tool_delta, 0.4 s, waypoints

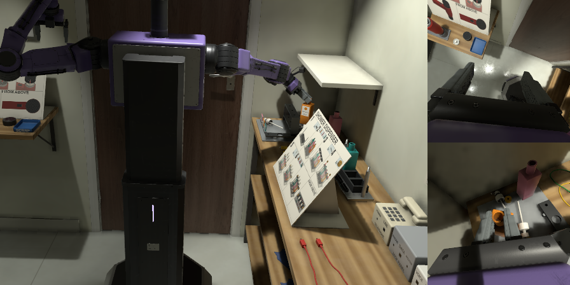R 506 677 2069, 76 62 -17, -22 0 -98, 22. L -632 379 1788, -15 90 41, 98 7 21, 94. Base. Camera 828, 2 41 91, 100 -5 0

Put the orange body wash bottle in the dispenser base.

R501498498500501501478 L500499499 B500500500
